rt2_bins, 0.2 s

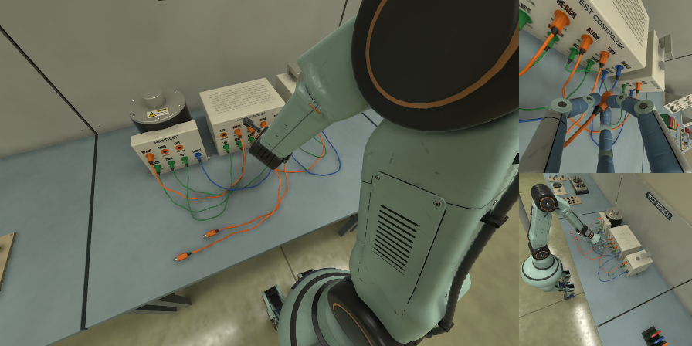R 481 -50 178, 68 -39 -62, -16 -90 40, 12, tips 0 -16 146, 8 5 144, -14 8 146. Base. Head -22 55. Camera 39 183 669, 53 -21 -82, -38 -93 0

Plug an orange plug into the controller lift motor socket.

0 140 152 126 129 128 149 255 128 129 128 127 128 128 129 127 127 128 128 128 128 128
